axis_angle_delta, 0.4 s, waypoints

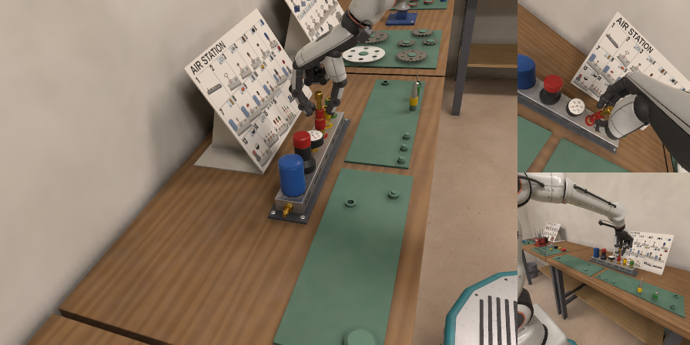R 663 -71 114, 0 0 -100, 100 1 0, 27, tips 21 42 177, 34 91 178, 9 91 178, -14 57 93, -31 56 83. Base. Camera 396 801 598, 38 -72 -58, -92 -37 -13

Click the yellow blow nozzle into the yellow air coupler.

position: 0.0 0.0 6.6; rotation: 0.29 -0.95 0.05 0.1; gripper: 2.7; thumb: 0.0 0.0 0.0; index: 0.0 0.1 0.0; middle: 0.0 0.1 0.0; ring: 0.0 0.0 0.0; little: 0.0 0.0 0.1
base: 0.0 0.0 0.0
